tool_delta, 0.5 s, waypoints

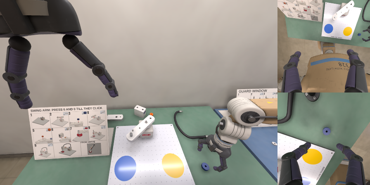R 330 550 228, -1 100 0, 37 0 -93, 72, tips 0 -45 146, 0 44 147. L -123 115 152, 0 100 0, 98 0 22, 126, tips 0 75 146, 0 -74 147. Base. Camera 661, 0 58 81, 100 0 0

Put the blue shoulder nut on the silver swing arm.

R524510530499501465499t500500500i500500500 L500499500 B500500500
